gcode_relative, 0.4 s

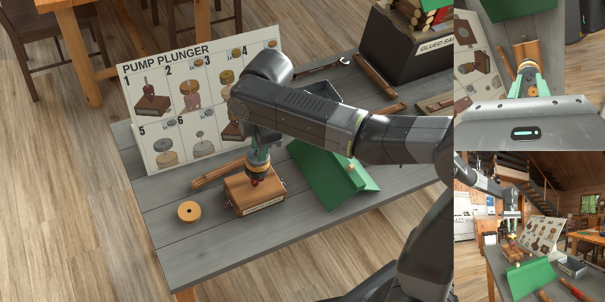R 478 108 191, 0 0 -100, -96 28 0, 27. Base. Camera 42 487 952, 50 -33 -80, -55 -83 1

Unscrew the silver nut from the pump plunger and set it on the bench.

G91 G1 X0.4 Y0.2 Z0.3 A-0.1 B0.1 C-7.3 S27.1
